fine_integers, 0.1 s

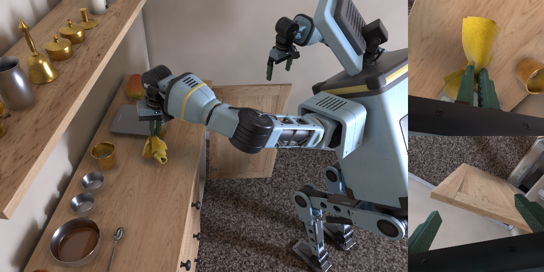R 498 32 880, 0 0 -100, 0 100 0, 110. L 451 689 938, 5 13 -99, 38 92 14, 7. Camera -258 1027 1687, 56 -43 -71, -61 -79 0
49778,3189,87995,15,-31414,1,11000,45146,68888,93845,6043,30497,2154,747

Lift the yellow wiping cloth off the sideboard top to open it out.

49758,3174,88010,13,-31418,-1,11000,44857,67944,93947,7517,30208,2012,359
